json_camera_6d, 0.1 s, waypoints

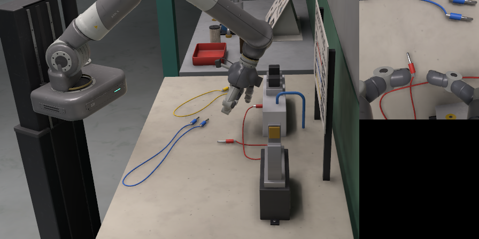R 167 -34 1934, -30 83 46, 38 -34 86, 21, tips 0 -24 158, 30 125 157, 0 21 160, -30 122 159. Base. Camera 962, -8 -89 -45
{"arm": {"position": [0.167, -0.034, 1.934], "rotation": [-0.874, -0.436, 0.215, 0.380, -0.340, 0.860], "gripper": 0.021, "thumb": [0.000, -0.024, 0.158], "index": [0.030, 0.125, 0.157], "middle": [0.000, 0.021, 0.160], "ring": [-0.030, 0.122, 0.159]}, "base": [0.000, 0.000, 0.000]}

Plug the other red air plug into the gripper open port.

{"arm": {"position": [0.190, 0.016, 1.928], "rotation": [-0.909, -0.373, -0.183, 0.062, -0.559, 0.827], "gripper": 0.021, "thumb": [0.000, -0.024, 0.159], "index": [0.030, 0.125, 0.157], "middle": [0.000, 0.021, 0.160], "ring": [-0.030, 0.125, 0.156]}, "base": [0.000, 0.000, 0.000]}
